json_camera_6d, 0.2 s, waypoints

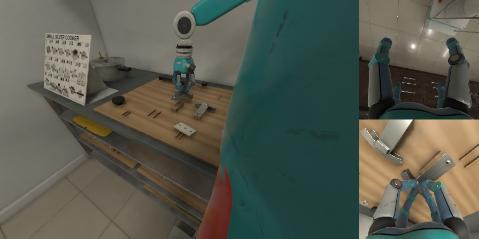R 16 -130 511, 0 79 62, -86 -31 40, 19, tips 0 -15 122, 10 0 123, 0 17 122, -10 0 123. L -344 253 -96, 0 79 61, 87 -31 40, 126, tips 0 73 123, 73 0 123, 0 -73 123, -73 0 123. Base. Head -60 38. Camera 295, 0 -79 -62
{"right": {"position": [0.016, -0.130, 0.511], "rotation": [-0.503, 0.531, -0.682, -0.864, -0.311, 0.396], "gripper": 0.019, "thumb": [0.000, -0.015, 0.122], "index": [0.010, 0.000, 0.123], "middle": [0.000, 0.017, 0.122], "ring": [-0.010, 0.000, 0.123]}, "left": {"position": [-0.344, 0.253, -0.096], "rotation": [-0.500, -0.532, 0.683, 0.866, -0.306, 0.396], "gripper": 0.126, "thumb": [0.000, 0.073, 0.123], "index": [0.073, 0.000, 0.123], "middle": [0.000, -0.073, 0.123], "ring": [-0.073, 0.000, 0.123]}, "base": [0.000, 0.000, 0.000], "head": [-1.046, 0.662]}

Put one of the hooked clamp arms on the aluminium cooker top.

{"right": {"position": [0.018, -0.139, 0.511], "rotation": [-0.503, 0.531, -0.682, -0.864, -0.311, 0.395], "gripper": 0.004, "thumb": [0.000, -0.004, 0.116], "index": [-0.008, 0.000, 0.111], "middle": [0.000, -0.001, 0.112], "ring": [0.009, 0.000, 0.110]}, "left": {"position": [-0.344, 0.253, -0.096], "rotation": [-0.500, -0.532, 0.683, 0.866, -0.306, 0.396], "gripper": 0.126, "thumb": [0.000, 0.073, 0.123], "index": [0.073, 0.000, 0.123], "middle": [0.000, -0.073, 0.123], "ring": [-0.073, 0.000, 0.123]}, "base": [0.000, 0.000, 0.001], "head": [-1.044, 0.663]}
